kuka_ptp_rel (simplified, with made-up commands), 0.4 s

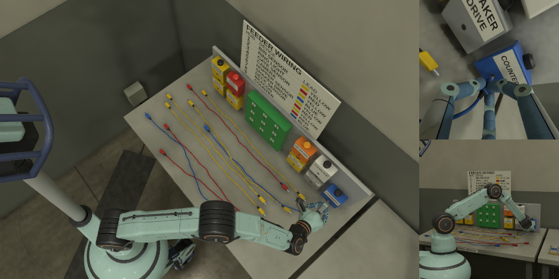R joints 54 55 82 -68 -46 104, 539 -517 70, 88 -15 -45, 7 -89 45, 8, tips 0 -15 146, 5 3 142, -12 8 146. Torso joints 280. Base. Camera 96 -373 1343, 28 28 -92, 63 -78 -5

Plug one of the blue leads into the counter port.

PTP_REL {A1 -0.55, A2 0.38, A3 -1.63, A4 -1.24, A5 1.12, A6 1.94}
GRIP(0.0)
SET_index({index_x -2.8, index_y -0.8, index_z -0.9})
SET_middle({middle_x 1.0, middle_y 1.1, middle_z 0.2})
